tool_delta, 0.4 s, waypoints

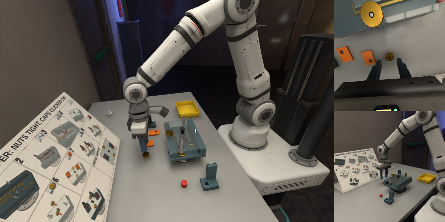R -110 408 449, 0 100 0, -1 0 -100, 39. Base. Camera 474, -3 51 86, 100 6 0

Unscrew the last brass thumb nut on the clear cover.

R526497439501500605500 B500500500
